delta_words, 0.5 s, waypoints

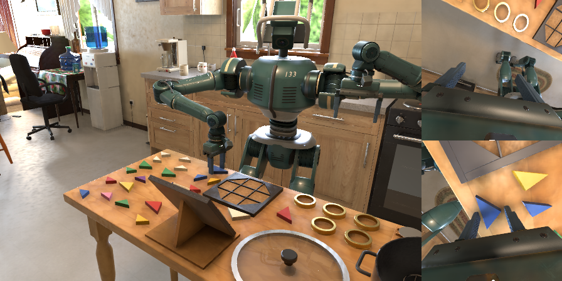R 20 573 1162, 0 100 0, -70 0 -71, 54. L 477 308 1007, 0 100 0, -89 0 46, 110. Base. Camera 590, 0 36 93, 100 1 0

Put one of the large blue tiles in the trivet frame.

R right 0 close 6 B500500500
